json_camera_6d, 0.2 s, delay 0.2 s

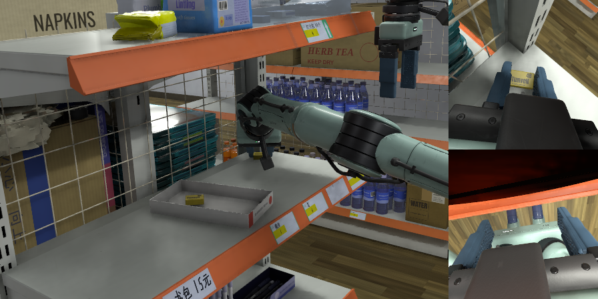R 333 -121 1019, 5 96 29, 61 -26 75, 94. L 87 1 1271, 9 39 91, 100 -3 -9, 34. Camera 395, -5 -96 -29
{"right": {"position": [0.333, -0.121, 1.019], "rotation": [-0.788, -0.144, 0.599, 0.614, -0.257, 0.746], "gripper": 0.094}, "left": {"position": [0.087, 0.001, 1.271], "rotation": [0.011, -0.919, 0.394, 0.996, -0.026, -0.088], "gripper": 0.034}}

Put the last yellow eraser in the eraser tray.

{"right": {"position": [0.333, -0.121, 1.019], "rotation": [-0.788, -0.144, 0.599, 0.614, -0.257, 0.746], "gripper": 0.094}, "left": {"position": [0.085, -0.024, 1.262], "rotation": [0.012, -0.919, 0.394, 0.996, -0.025, -0.087], "gripper": 0.001}}
